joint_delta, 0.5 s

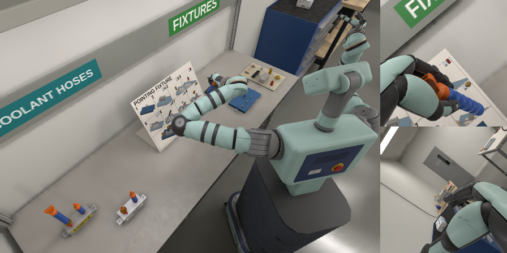R joints 73 37 6 127 114 137 -118, 500 -329 517, 98 9 17, 10 -99 -8, 81, tips 13 -10 103, 18 89 104, 3 90 105. L joints 57 77 -21 142 93 -139 143, 467 293 247, 45 7 -89, -76 -50 -42, 14, tips 13 -27 104, 20 -53 105, 5 -54 104. Torso joints 220. Base. Camera -349 591 982, 61 -13 -78, -21 -98 0

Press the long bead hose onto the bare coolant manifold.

R501501500500498503498500 L411362660526625251562486t501483494i499510497m500507497 B500500500
